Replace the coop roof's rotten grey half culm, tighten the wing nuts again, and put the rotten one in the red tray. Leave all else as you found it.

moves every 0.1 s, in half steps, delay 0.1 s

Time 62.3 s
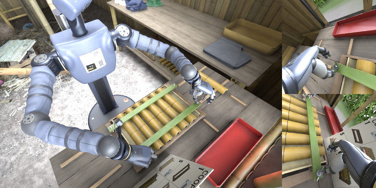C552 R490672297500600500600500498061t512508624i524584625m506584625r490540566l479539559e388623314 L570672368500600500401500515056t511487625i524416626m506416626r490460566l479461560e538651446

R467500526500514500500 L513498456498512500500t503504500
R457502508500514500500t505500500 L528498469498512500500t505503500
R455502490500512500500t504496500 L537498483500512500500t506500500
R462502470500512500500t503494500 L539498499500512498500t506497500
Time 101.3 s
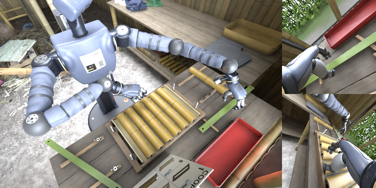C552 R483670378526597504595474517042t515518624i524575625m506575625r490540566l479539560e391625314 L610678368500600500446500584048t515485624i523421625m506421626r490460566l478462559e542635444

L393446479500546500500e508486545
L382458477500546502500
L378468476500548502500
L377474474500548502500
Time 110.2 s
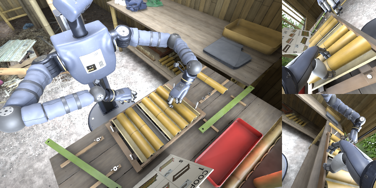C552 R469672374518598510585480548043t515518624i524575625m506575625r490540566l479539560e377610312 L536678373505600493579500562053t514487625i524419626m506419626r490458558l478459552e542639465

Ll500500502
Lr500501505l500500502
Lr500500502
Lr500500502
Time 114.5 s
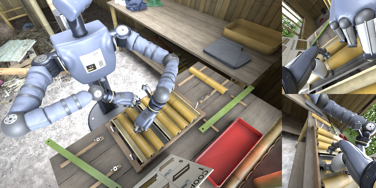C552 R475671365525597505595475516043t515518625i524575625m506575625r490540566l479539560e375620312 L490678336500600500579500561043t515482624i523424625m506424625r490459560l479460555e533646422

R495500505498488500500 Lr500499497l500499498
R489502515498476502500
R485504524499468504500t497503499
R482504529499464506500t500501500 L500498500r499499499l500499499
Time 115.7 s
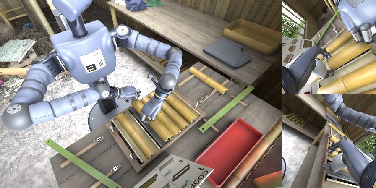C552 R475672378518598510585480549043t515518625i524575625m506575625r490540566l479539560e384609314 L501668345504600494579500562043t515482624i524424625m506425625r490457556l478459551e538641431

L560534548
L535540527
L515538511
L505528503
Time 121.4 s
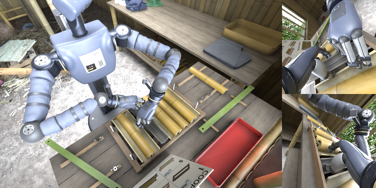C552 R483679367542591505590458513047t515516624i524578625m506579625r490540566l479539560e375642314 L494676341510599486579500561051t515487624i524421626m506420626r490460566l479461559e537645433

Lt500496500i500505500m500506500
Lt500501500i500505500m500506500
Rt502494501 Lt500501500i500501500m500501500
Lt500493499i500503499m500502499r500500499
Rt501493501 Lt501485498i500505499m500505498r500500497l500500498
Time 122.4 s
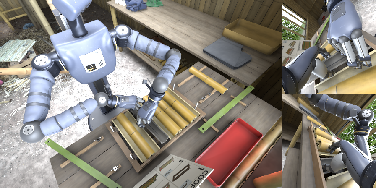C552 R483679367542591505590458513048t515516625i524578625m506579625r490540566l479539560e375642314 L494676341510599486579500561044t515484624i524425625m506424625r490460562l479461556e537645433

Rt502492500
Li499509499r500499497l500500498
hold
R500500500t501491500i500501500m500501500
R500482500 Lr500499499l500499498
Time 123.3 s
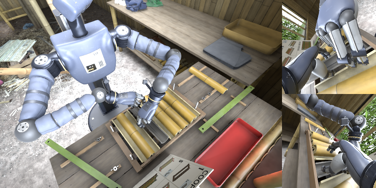C552 R482666366540592504591460509056t516509624i524580625m506580625r490540566l479539560e376631312 L495675341510599486579500561044t515484624i524425625m507425625r490459557l478459551e537645432

R484404491501518512500t499502500i500502500m500502500 L500454500
R485404487499518513500e506406501 L498446500
R487406480499518513500t500499500i500502500m500502500 L510444510
R492410473501518512500 L531452528e514472526
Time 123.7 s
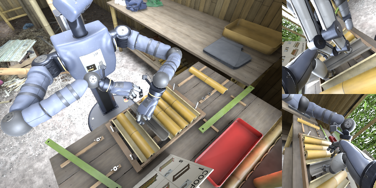C552 R479648364533594500594467499056t515511624i524582625m506582625r490540566l479539560e377617312 L495666341510599486579500561044t515484624i524425625m507425625r490458556l478458551e538642431

R496424472500514510500m500502500 L561460533496488501500
R497444478500510508500t500499500i500501500m500501500 L592468526489470505500
R499468486499508506500 L613480511485458507500
R501484494 L622486497483452508500
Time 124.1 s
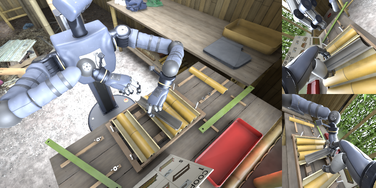C552 R477634358526596497596474489058t515510624i524583625m506584625r490540566l479539560e376603314 L510658347510598482569506572044t515484624i524425625m507425625r490458556l478458551e542637441

L621492483483450508500
R500500498 L619496475481452508500
L616500470481452506500
L615502466483452506500
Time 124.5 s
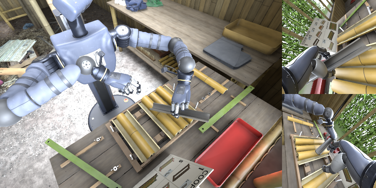C552 R477633358526597497596474488059t515510624i524584625m506584625r490540566l479539560e377602314 L536656343512596474539520590044t515484624i523425625m507425625r490458556l478458551e543638451

L614506462483452508500e498504492
L613510456481452508500e498506480
L610512451481450506500
L607516447481450506500
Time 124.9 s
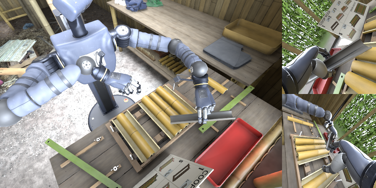C552 R477633358526597497596474488059t515510624i524584625m506584625r490540566l479539560e377602314 L564658333517593466499534594044t515484624i523425625m507425625r490458556l478458551e542640448

L603520440481452506500
L598526435483452506500
L587532429483452506500
L571542423483452506500
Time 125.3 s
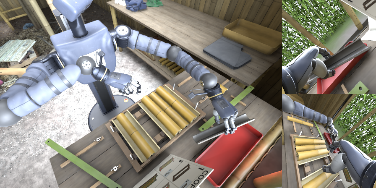C552 R477633358526597497596474488059t515510624i524584625m506584625r490540566l479539560e377602314 L584663322523590463469543584044t515484624i523425625m507425625r490458556l478458551e539643437

L548544430484460504500
L526534443488470501500
L511522465494482499500
L500508484498492498500
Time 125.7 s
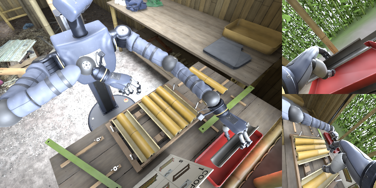C552 R477633358526597497596474488059t515510624i524584625m506584625r490540566l479539560e377602314 L594671309530587461447549569044t515484624i523425625m507425625r490458556l478458551e531645417

hold
hold
hold
hold
hold
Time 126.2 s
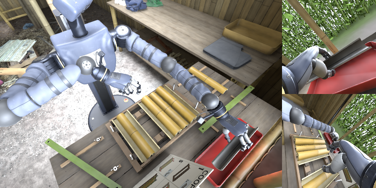C552 R477633358526597497596474488059t515510624i524584625m506584625r490540566l479539560e377602314 L594671308531587461446550568044t515484624i523425625m507425625r490458556l478458551e529645414

L500522498
L502544498
L502554498500502500500
L502548498
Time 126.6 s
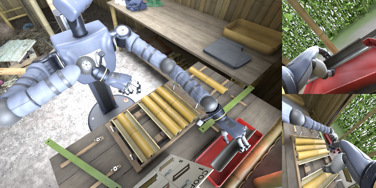C552 R477633358526597497596474488059t515510624i524584625m506584625r490540566l479539560e377602314 L594678308531587461446550568044t515484624i523425625m507425625r490458556l478458551e528647413

L500544500
L498536500
L500520500
hold
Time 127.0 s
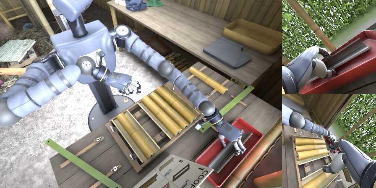C552 R477633358526597497596474488059t515510624i524584625m506584625r490540566l479539560e377602314 L594686307531587461446550568044t515483624i523425626m507425625r490458556l478458551e525649411

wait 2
Lt501491499i500505499m499504499
Lt501500500i500501500m500501500
Lt500502500i500499500m500499500
Lt500503500i500498500m500498500
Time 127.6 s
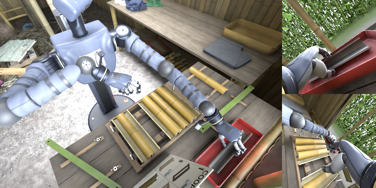C552 R477633358526597497596474488059t515510624i524584625m506584625r490540566l479539560e377602314 L594686307531587461446550568045t515484624i524424626m506424625r490458556l478458551e525649411

Lt500504500i500497500m500497500
hold
Lt500505500i500498500m500498500
Lt500506500
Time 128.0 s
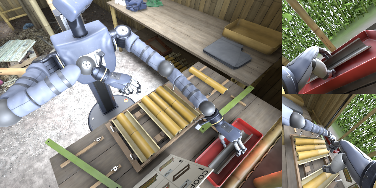C552 R477633358526597497596474488059t515510624i524584625m506584625r490540566l479539560e377602314 L594686307531587461446550568049t515484624i524420626m507420626r490458556l478458551e525649411

Lt500507501
hold
Lt499508500
hold
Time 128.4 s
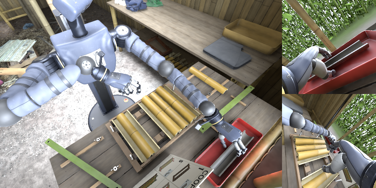C552 R477633358526597497596474488059t515510624i524584625m506584625r490540566l479539560e377602314 L594686307531587461446550568051t515485624i524419626m507419626r490458556l478458551e525649411

Lt500508500
Lt500508500
Lt500508500
Lt500508500
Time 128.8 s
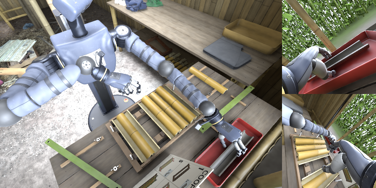C552 R477633358526597497596474488059t515510624i524584625m506584625r490540566l479539560e377602314 L594686307531587461446550568053t515487624i524419626m507419626r490458556l478458551e525649411

Lt500508500
L500496502t500508500
L500478502
L501462504500502500500t500510500i500495500m500496500r500502503l500501501
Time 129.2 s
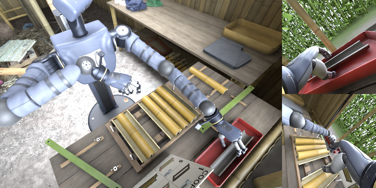C552 R477633358526597497596474488059t515510624i524584625m506584625r490540566l479539560e377602314 L594684307531587461446550568059t515494624i524419626m507419626r490458556l478458551e526649411

L500448510500504500500t500501500i500496500r500501506l501502505
L502448534504514499500t500496501r500500505l501501504e539482553
L501450567510526500500r500500503l501501506
L502460600514536499500t500496500r500500502
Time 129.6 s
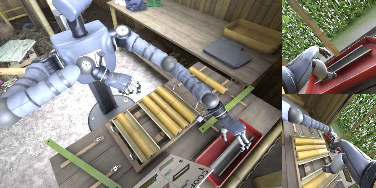C552 R477633357526597497596474488059t515510624i524584625m506584625r490540566l479539560e377602314 L594675312529587461452548573063t515494625i524416626m507416626r490459562l479460555e530646417

L498470619516544498500r500500502l500501504
L498476628516546500500r500500502l500500502
L496480628516546500500r500500502
L496486628516546498500r500500502
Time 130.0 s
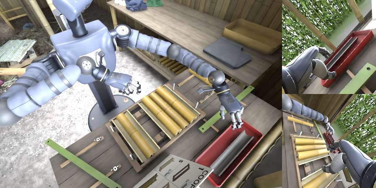C552 R477633358526597497596474488059t515510624i524584625m506584625r490540566l479539560e377602314 L594668338519592464477539589061t515491624i524416626m507415626r490459564l478461559e540643442

L498490628516546498500
L500494629516546500500
L500496629518546500500
L498498630518546500500
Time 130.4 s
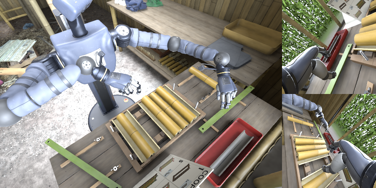C552 R477633358526597497596474488059t515510624i524584625m506584625r490540566l479539560e377602314 L593667365510595471508528596061t515491624i524416626m507415626r490459566l478461560e542640459

L498502630516546500500
L498504630516546500500
L498508628518546500500
L498510628518544500500
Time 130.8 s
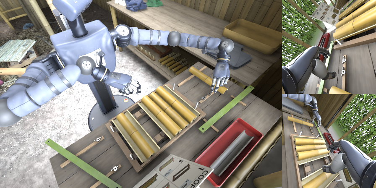C552 R477633358526597497596474488059t515510624i524584625m506584625r490540566l479539560e377602314 L592668396502598482544515589061t515491624i524416626m507415626r490459566l478461560e542636469

L498512628518544498500e502478520
L498520626518544498500e500482518
L496526620518542500500e499490513
L497532597515536501500e499494506
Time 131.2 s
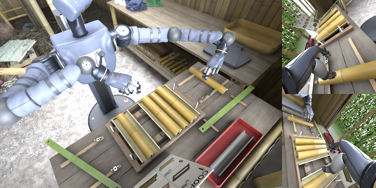C552 R477633358526597497596474488059t515510624i524584625m506584625r490540566l479539560e377602314 L592671420500600493567505574061t515491624i524416626m507415626r490459566l478461560e542633473

L499534568512528499500
L499528539508518500500
L498514517
hold
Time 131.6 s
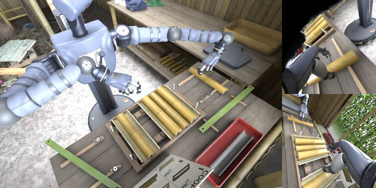C552 R477633358526597497596474488059t515510624i524584625m506584625r490540566l479539560e377602314 L591677433500600499579501561061t515491624i524416626m507415626r490459566l478461560e542632474

hold
hold
hold
L500520498t500498500m500501500
L500538498t500492500i500503500m500504499r500500499l501500499
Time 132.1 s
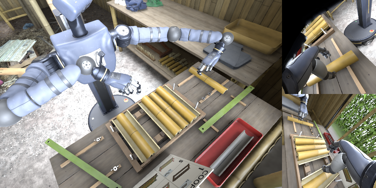C552 R477633358526597497596474488059t515510624i524584625m506584625r490540566l479539560e377602314 L591677433500600500579501561061t515491624i524416626m507415626r490459566l478461560e542632474

L500544498t500497500i500501500m500502500r500501500l501500500
L500538498t500492499i500505499m500505499r500500499l500500499
L500534500t500502500i500501500m500499500r500500501l500500501
L500530500m500499500
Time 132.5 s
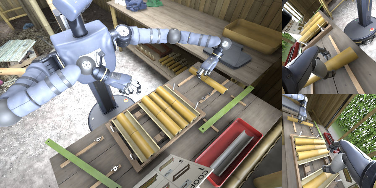C552 R477633358526597497596474488059t515510624i524584625m506584625r490540566l479539560e377602314 L591686433499600500579501561050t515484624i524419625m506420625r490460565l479461559e541635473

L500518500
hold
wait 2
Lt500495500i500505500m500505500
hold
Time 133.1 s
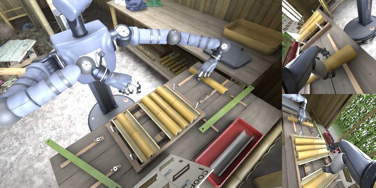C552 R477633358526597497596474488059t515510624i524584625m506584625r490540566l479539560e377602314 L591689433500600500579501561053t515487624i524419626m507419625r490460566l479461560e541637473

Lt500495500i500505500m500505500
Lt500499500i500501500m499500500
Lt500489499i499506499m500505499r500500499l500500498
Lt501478496i499511498m500510498r500500497
Lt502471493i499515497m500514496l501500497
Lr500500497
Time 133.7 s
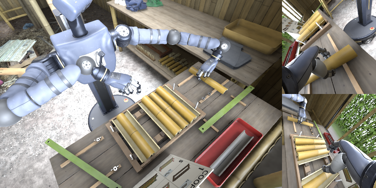C552 R477633358526597497596474488059t515510624i524584625m506584625r490540566l479539560e377602314 L591689433500600500579501561045t515484624i524423625m507423625r490460564l478461558e541637473

Lt502471492i498516497m499515496r500500497l501499497
Lr500500497
Lr500500497l500500498
Li499516497r500499497l500500498
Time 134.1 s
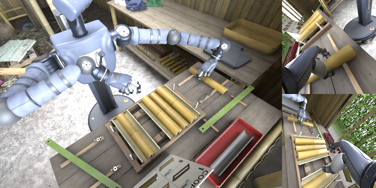C552 R477633358526597497596474488059t515510624i524584625m506584625r490540566l479539560e377602314 L591689433500600500579501561044t515483624i523423625m506423625r490460560l479460555e541637473

hold
R498500498 L500490500r500499497l500499498
R497498495503500497500 L500472500
R492496492505500495500 L498456498
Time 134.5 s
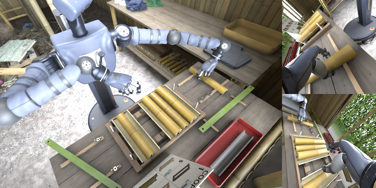C552 R477633357526596498596474488059t515510624i524584625m506584625r490540566l479539560e376602314 L591687433499600500579501561044t515483624i524423625m506423625r490459557l478459552e541636473

R489492488506498490500 L493448495r500499499l500499499
R486490483510498488500 L483438487499498506500
R483488477515498484500 L470428476497494515500
R480486474516500482500 L458420467495492524500
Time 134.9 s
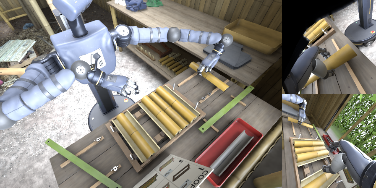C552 R475631355533594503594468487059t515510624i524584625m506584625r490540566l479539560e371605313 L589676431496600499578503562044t515483624i524423625m506423625r490458556l478458551e542634474

R477486472516500482500 L450416462494490526500
R477484472516498482500 L448416460494490526500e500486508
R477484472518498480500 L448416460494492526500
R477484472518498480500 L446416459494492526500
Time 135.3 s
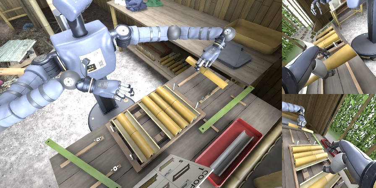C552 R471627349547587517588455482059t515510624i524584625m506584625r490540566l479539560e354614313 L576656421476597493571522567044t515483624i524423625m506424625r490458556l478458551e542630476

R479486472516498482500 L443420457494490526500
R479486472516498482500 L441424456494490528500
R480486474518498480500 L438430454492490528500
R479486472518500480500 L435436449492490528500
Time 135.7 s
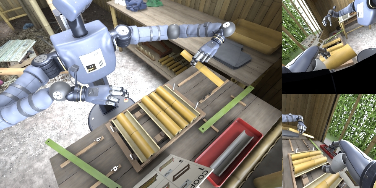C552 R467623343559576528581446477059t515510624i524584625m506584625r490540566l479539560e343620315 L563639411458590487560538570044t515483624i524423625m506424625r490458556l478458551e541630477

R479486472518500482500 L431440448492490528500e494496520
R478486474518498482500 L428448444492490528500
R478486474516498480500 L426454445494488528500
R479486472516498480500 L423460441494488528500
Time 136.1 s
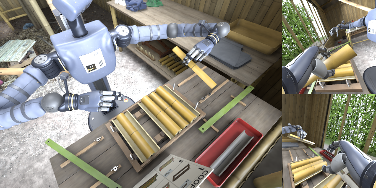C552 R462620338568563537573438470059t515510624i524584625m506584625r490540566l479539560e335625318 L547627399442579480545552572044t515483624i524423625m506424625r490458556l478458551e541630480

R481486471518498482500 L421466440492490526500
R482486473518498482500 L418472438492490526500
R480488474516498480500 L418476436494490526500
R480488474516498480500 L416478437494490526500
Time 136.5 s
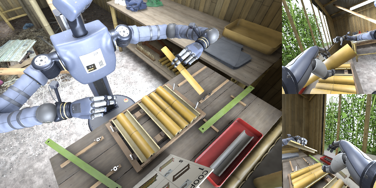C552 R459617333575549544565434464059t515510624i524584625m506584625r490540566l479539560e332630321 L531620388431567473531562572044t515483624i524424625m506424625r490458556l478458551e540631482

R480488474518498480500 L416478437492488526500e498538484
R482486473518500480500 L416478437492488526500e497558470
R482486475516498482500 L418480436494490526500e495570458
R482486475516498482500 L418480436494490526500e492574444
